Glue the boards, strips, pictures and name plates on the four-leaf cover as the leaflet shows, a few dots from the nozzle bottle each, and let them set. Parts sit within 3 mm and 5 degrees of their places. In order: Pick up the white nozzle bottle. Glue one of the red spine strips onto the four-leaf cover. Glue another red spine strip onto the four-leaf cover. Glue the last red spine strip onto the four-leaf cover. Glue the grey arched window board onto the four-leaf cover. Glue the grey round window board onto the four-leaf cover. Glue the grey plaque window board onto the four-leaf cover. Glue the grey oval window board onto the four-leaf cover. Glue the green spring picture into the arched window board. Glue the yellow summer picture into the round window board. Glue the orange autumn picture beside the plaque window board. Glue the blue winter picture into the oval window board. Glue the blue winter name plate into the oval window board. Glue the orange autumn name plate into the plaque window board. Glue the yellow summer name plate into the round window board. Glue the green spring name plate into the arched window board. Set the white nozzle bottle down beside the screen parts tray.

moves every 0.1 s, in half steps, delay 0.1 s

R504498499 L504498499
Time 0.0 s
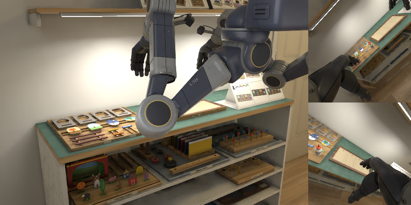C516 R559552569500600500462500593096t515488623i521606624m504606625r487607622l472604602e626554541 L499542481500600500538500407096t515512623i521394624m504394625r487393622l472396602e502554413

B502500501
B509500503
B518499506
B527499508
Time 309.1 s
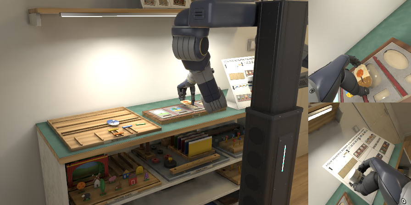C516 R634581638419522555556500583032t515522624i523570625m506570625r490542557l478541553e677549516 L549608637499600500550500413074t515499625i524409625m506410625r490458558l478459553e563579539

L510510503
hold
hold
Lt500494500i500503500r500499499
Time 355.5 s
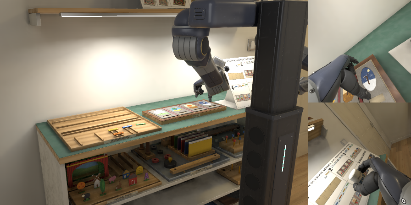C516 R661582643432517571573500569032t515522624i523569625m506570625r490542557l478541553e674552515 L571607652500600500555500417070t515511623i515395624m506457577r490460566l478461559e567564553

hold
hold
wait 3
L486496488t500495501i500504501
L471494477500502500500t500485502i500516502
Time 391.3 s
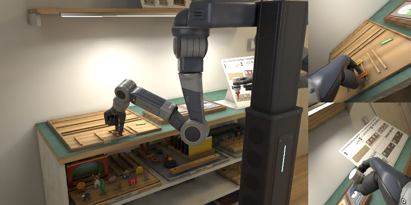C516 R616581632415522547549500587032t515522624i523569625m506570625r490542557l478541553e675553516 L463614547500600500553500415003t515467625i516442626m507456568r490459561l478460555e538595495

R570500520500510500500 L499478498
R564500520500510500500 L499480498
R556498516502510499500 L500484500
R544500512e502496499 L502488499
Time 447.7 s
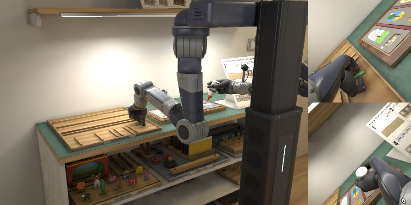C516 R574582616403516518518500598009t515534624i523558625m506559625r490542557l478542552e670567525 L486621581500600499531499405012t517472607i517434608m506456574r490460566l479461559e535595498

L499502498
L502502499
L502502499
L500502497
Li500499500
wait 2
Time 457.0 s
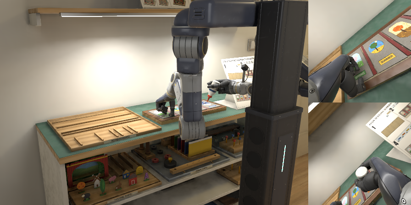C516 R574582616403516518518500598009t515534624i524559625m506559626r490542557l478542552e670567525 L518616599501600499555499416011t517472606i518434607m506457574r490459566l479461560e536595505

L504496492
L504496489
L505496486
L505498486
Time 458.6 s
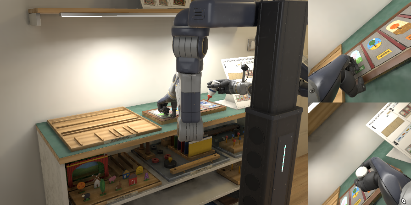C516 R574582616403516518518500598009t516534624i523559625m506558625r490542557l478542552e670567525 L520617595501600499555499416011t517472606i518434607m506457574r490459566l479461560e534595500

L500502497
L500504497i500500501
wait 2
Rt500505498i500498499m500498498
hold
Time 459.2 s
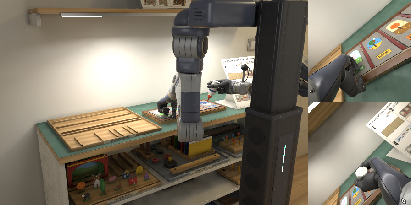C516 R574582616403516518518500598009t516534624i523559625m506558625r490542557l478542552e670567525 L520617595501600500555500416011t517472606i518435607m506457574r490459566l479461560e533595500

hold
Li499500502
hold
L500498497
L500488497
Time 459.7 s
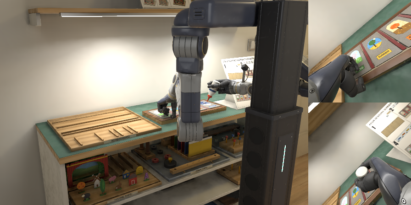C516 R574582616403516518518500598008t516535623i523558625m507559625r490542557l478542552e670567525 L520617595501600500555500416011t517472606i517435608m506457574r490459566l479461560e534595500

L500476497
L499462498i500500499
R498498497503500498500t499504500 L496454498500502500500
R491496494506496495500 L488450497501504502500
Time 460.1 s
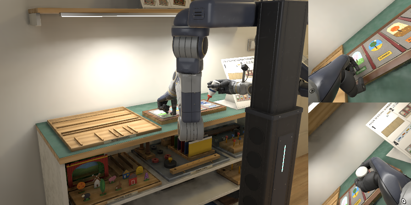C516 R574582616403516518518500598008t516535623i523558625m507559625r490542557l478542552e670567524 L520611595501600500555499416011t517472606i517434609m506457574r490459566l479461560e535595504

R484492492514492492500 L479454495501506502500
R477490489519488489500 L469458495500510500500
R472490489521486485500 L465462496500512500500
R469488485524484482500 L464464495500512500500
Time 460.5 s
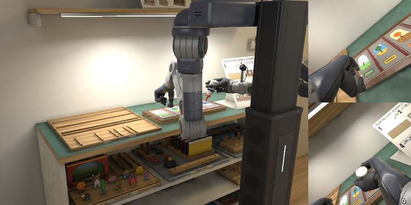C516 R569581615403521513511488599009t515534624i523558625m507559625r490543557l478542552e671569529 L515601594500600500550500413011t517472606i517434608m506457574r490459566l479461560e538595510

R469486485525484484500 L462466493500512500500
R469486485525486484500 L462464493500512500500
R468488484525486484500 L462464493498512501500
R470488483525484484500 L464464495498512501500
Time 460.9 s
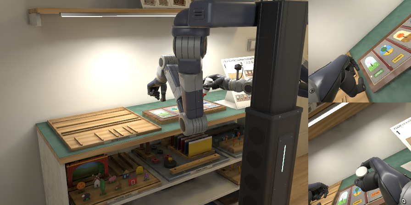C516 R563579612406532507497469595009t515534624i523558625m507559625r490543557l478542552e672571536 L506593593500600500541500409011t517472606i517434608m506457574r490459566l479461560e539593519

R471488484525486484500 L464464495500512500500
R471488484526490485500 L464464492501512502500
R471490484528490487500 L464464489501512502500
R472490483530492487500 L468462487500512500500
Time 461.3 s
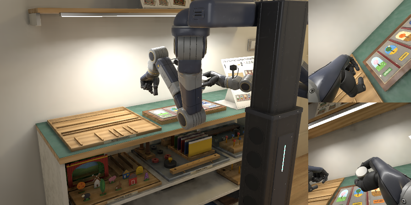C516 R556577609409542505483452586009t515534624i523558625m507559625r490543557l478542552e672574543 L498585592499600500532500405011t517472606i517434608m506457574r490459566l479461560e537590529

R475492483532492489500 L472460486500514500500
R475490483530492490500 L476458481500514500500e483474555
R478492487526494491500 L481462481500514500500
R483494490520496493500 L488472487500510500500
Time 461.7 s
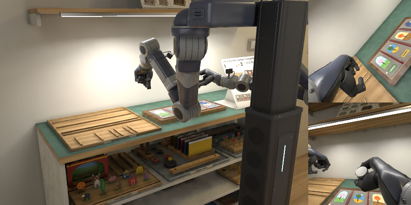C516 R550575606413548510473436572009t515534624i523558625m507559625r490543557l478542552e669577545 L492577589499600500522500403011t517472606i517434608m506457574r490459566l479461560e533586540

R486496491515496494500 L483470490502506503500e501472542
R488494491514496495500 L477466492504504505500e551436582
R488494491515496494500 L490478487500506500500e594396607
R484494489521494492500 L501482482495512496500e587368607
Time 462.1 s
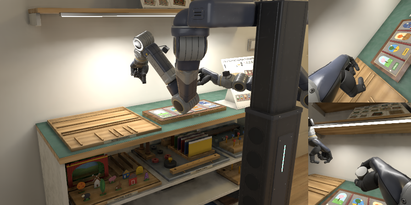C516 R547574605415551514468429563009t515534624i523558625m507559625r490543557l478542552e668578548 L488570587498600502518503402011t517472606i517434608m506457574r490459566l479461560e543572556

R478492487527492490500 L496470478496516498500e549358593
R473492483532492489500 L485458476497516500500e516360575
R471492481532494489500 L479456475497516500500e496370555
R471492481530494487500 L479456475498516501500e484382539
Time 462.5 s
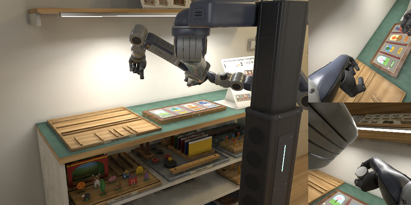C516 R542573603418553521459420544009t515534624i523558625m507559625r490543557l478542552e665581553 L486563583500600500506500400011t517472606i517434608m506457574r490459566l479461560e548542573

R473492480530492487500 L482458476498516501500e480392527
R474494482531494492500 L482456476498516501500e473400517
R475494483532496493500t500506498i500499500m499498499 L481456477500514500500
R474496482532498493500 L481462477500512500500e472420503
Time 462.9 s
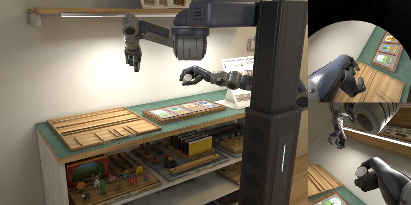C516 R536572600421554530451416523009t515534624i523558625m507559625r490543557l478542552e661583558 L482554578499600500494500400011t517472606i517434608m506457574r490459566l479461560e543520577

R473498480534498495500 L483468480500512500500e479426498
R474498482534496495500 L488474487500510500500e486448498
R474498482534496495500 L493482490498506501500
R472498483532498496500 L498490494e496486498
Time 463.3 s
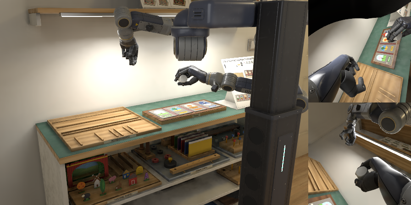C516 R530571596423548541447415500008t515535624i523559625m506559625r490543557l478542552e656587557 L479548575500600500486500401011t517472606i517434608m506457574r490459566l479461560e539509577

R474498485531498495500 L500496497
R474498482534498495500
R474500482534498495500
R475498483532498496500
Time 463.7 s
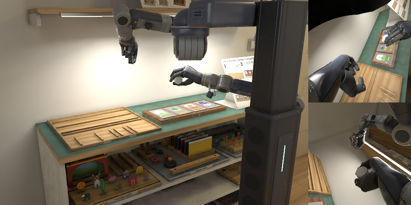C516 R524571594424539552444420478008t515535624i523559625m506559625r490543557l478542552e650590556 L479547575499600500485500401011t517472606i517434608m506457574r490459566l479461560e539508577

R474498482532496496500
R474500485534498495500t499504499
R474502485534498495500
R474502482532500496500
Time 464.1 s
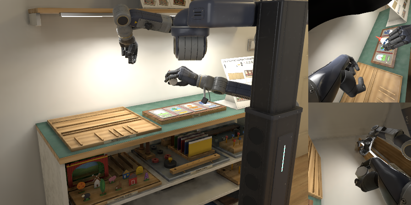C516 R518570591424528559442430458008t515535624i523559625m506559625r490543557l478542552e645592557 L478547575499600500485500401011t517472606i517434608m506457574r490459566l479461560e539508577

R474504482532502499500
R474502485533504501500
R472502483533504501500
R474502482534504499500
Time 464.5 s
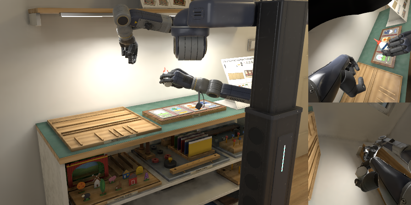C516 R512570588426513566440443444009t515535624i523559625m506559625r490543557l478542552e638593551 L478547574499600500485500401011t517472606i517434608m506457574r490459566l479461560e539508577

R474502485534504499500
R474504485534502499500
R474504485534502499500
R472502483533504501500
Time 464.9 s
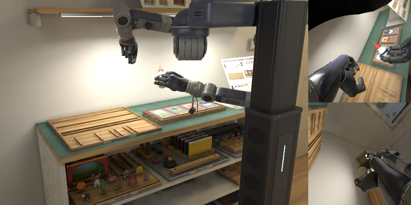C516 R506570586427499569438457434009t515535624i523559625m506559625r490543557l478542552e634594550 L478547575499600500485500401011t517472606i517434608m506457574r490459566l479461560e539508577

R472502483533504501500
R472502483533504501500
R471502484533504501500
R470504487536506501500
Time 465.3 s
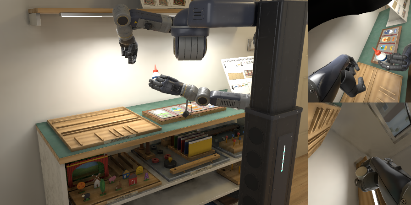C516 R499570582430479568436476427009t515535624i523559625m506559625r490543557l478542552e628595556 L478547574499600500485500401011t517472606i517434608m506457574r490459566l479461560e539508577

R470504487534508502500
R471504484533508501500e471500551
R471504484533508501500
R473504487530508503500
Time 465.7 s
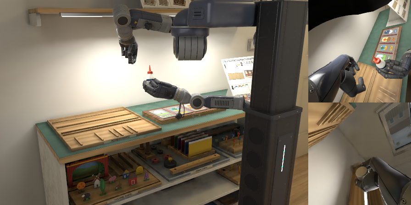C516 R493571579434461564432495427009t515535624i523559625m506559625r490543557l478542552e622595566 L478547575499600500485500401011t517472606i517434608m506457574r490459566l479461560e539508577

R478500487526506501500
R484500492520504500500t498505499m500498500
R490500493513502500500
R495500496506502501500
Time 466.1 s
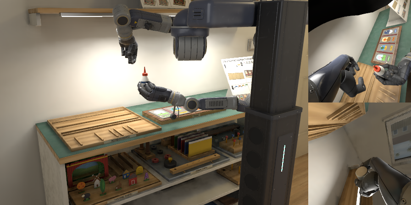C516 R488571577437450559429506430009t515535624i523559625m506559625r490543557l478542552e617594569 L478547574499600500485500401011t517472606i517434608m506457574r490459566l479461560e539508577

hold
R502498499
hold
hold
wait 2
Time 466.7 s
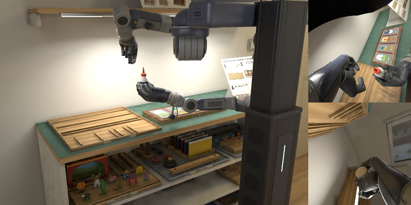C516 R487571577437449559429507430009t514535624i523559625m506559625r490543557l478542552e616594569 L478547575499600500485500401011t517472606i517434608m506457574r490459566l479461560e539508577

hold
L504500499
R503500498
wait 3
Lt500501502i500498503m500500502
Lt501508510i500490512m499499513
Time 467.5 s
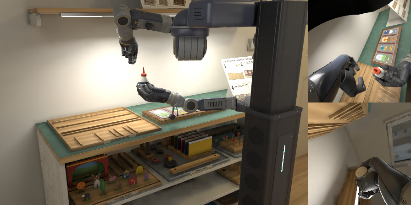C516 R488571577437449559429507430009t514535624i523559625m506559625r490543557l478542552e617594569 L479547575499600500485500401012t517472607i517434609m506457574r490459566l479461560e539508577

Lt500521517i501476517m498483537
Lt500533515i504466512m499460547
Lt500530508i504473505m501445536
Lt499521500i505487500m502452516
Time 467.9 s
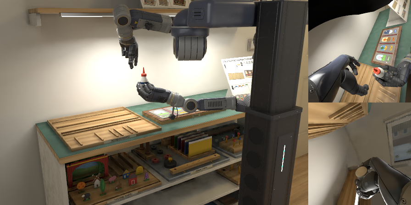C516 R488571577437449559429507430009t514535624i523559625m506559625r490543557l478542552e617594569 L479547575499600500485500401077t517503625i520400625m505422623r490459566l479461560e539508577

Lt498509498i504495499m501475502
Li503497500m500488500
Rt500505498
Lt499501500i500499500m500497500
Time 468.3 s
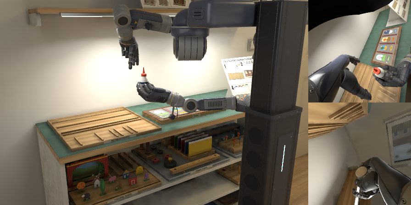C516 R488571577437449559429507430009t514535624i523559625m506559625r490543557l478542552e617594569 L479547575499600500485500401096t516512623i524394624m506394626r490459566l479461560e539508577

Lt499498501i500501501m500500499
L505500496500498500500t500486502i500509501m500509500
L509504496500492500500t500489501i500512501m500512500e515490496
L515508496500486500500t500488500i500512500m500513500e530482493
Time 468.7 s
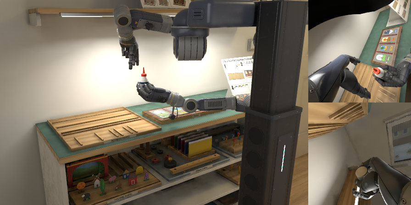C516 R487571577437449559429507430008t515535623i523559625m506559625r490543557l478542552e617594569 L479548574499600500488499401084t515502625i524403626m506401625r490459566l479461560e541507577

L521512495502480499500t500491499i500510499m500512500e542478489
L525514494501478502500t500488500i500511500m500512500e549486489
L527516493500476500500t500492500i500510500m500511500
L525516494500476500500t500493500i500506500m500505500
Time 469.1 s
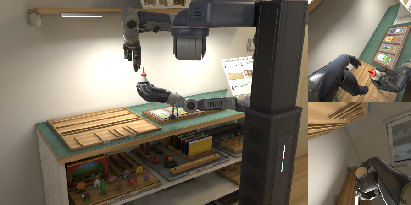C516 R488571577437449559429507430008t515535623i523559625m506559625r490543557l478542552e617594569 L484551573500600500505500400059t515490624i524416625m506416625r490459566l479461560e551504574

L525518494500476500500t500499500i500501500m501500500
L522516493500476500500t500494500i500502500m500502500r500500499l500499498
L522514493500478500500t500501500i500501500m500501500r500500501l500499500
R502498499 L519510496500484500500t500496500i500503500m500503500r499500500l500500499
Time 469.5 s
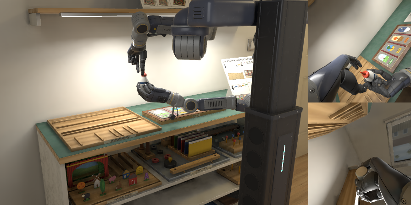C516 R488571577437449559429507430008t515535623i523559625m506559625r490543557l478542552e616594569 L489555572500600500522500403052t515486624i524419625m506419625r490459565l479461559e561509572

L514508495500488500500t500501500i500501500m500501500r500500501l500500501
L508506497
L503502498500498500500i500499500
hold
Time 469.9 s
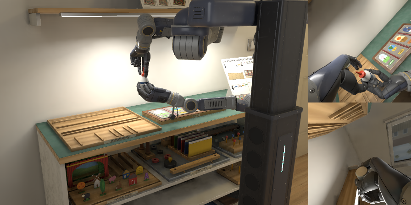C516 R488571577437449559429507430008t515535623i523559625m506559625r490543557l478542552e616594569 L490556572500600500528500404052t515487624i524420625m506420625r490459566l479461560e565511570

hold
R502498499 Lt500499500i500501500m500501500
Rm500497498 L503500500t500495500i500505500m500505500
L503502500
L504502499t500495500i500505500m500505500
Lt500496500i500505500m500505500
